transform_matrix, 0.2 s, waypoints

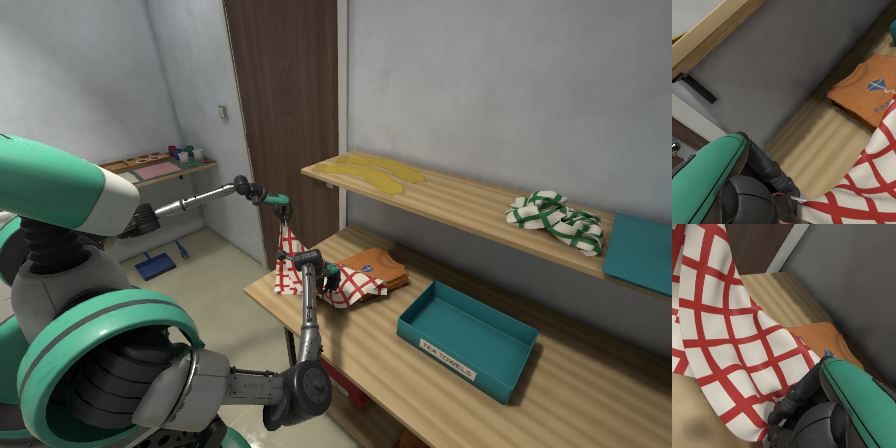R 567 -45 94, 0 0 -100, 95 31 0, 0, tips 16 35 123, 22 46 124, 3 43 124, -13 47 122, -28 49 109. L 662 240 201, 17 -7 -98, -91 37 -18, 0, tips 14 -42 125, 22 -48 125, 2 -47 125, -13 -47 122, -28 -48 109. Base. Camera 45 -592 786, 63 59 -51, 67 -74 -1
right matrix: -0.314 0.950 -0.001 0.567 0.950 0.314 0.003 -0.045 0.003 0.000 -1.000 0.094; gripper: 0.000; thumb: 0.016 0.035 0.123; index: 0.022 0.046 0.124; middle: 0.003 0.043 0.124; ring: -0.013 0.047 0.122; little: -0.028 0.049 0.109
left matrix: -0.372 -0.913 0.169 0.662 -0.928 0.366 -0.070 0.240 0.002 -0.183 -0.983 0.201; gripper: 0.000; thumb: 0.014 -0.042 0.125; index: 0.022 -0.048 0.125; middle: 0.002 -0.047 0.125; ring: -0.013 -0.047 0.122; little: -0.028 -0.048 0.109
base: 0.000 0.000 0.000

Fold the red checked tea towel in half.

right matrix: -0.322 0.947 -0.008 0.557 0.947 0.322 -0.004 -0.075 -0.001 -0.009 -1.000 0.130; thumb: 0.018 0.057 0.114; index: 0.019 0.032 0.117; middle: 0.005 0.039 0.121
left matrix: -0.372 -0.920 0.126 0.640 -0.928 0.367 -0.062 0.235 0.011 -0.140 -0.990 0.230; gripper: 0.001; thumb: 0.019 -0.072 0.110; index: 0.019 -0.031 0.117; middle: 0.005 -0.038 0.121; ring: -0.013 -0.047 0.121
